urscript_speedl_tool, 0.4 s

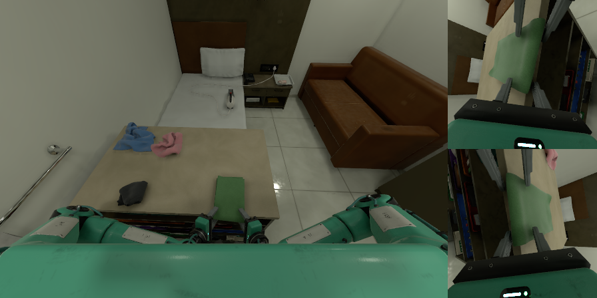R 75 693 194, -34 51 79, 3 -83 56, 45. L -38 692 200, 41 52 75, -2 83 -56, 44. Base. Head 0 50. Camera 1506, 0 77 64, 100 0 0

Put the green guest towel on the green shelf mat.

speedl(in_tool([0.006, 0.006, -0.015, 0.01, 0.00, 0.00]), a=5) # right
rq_move(176) # right
speedl(in_tool([0.006, -0.007, -0.014, 0.01, 0.00, 0.01]), a=5) # left
rq_move(178) # left
set_base([0.000, 0.000, 0.000])
set_head([0.00, 0.00])
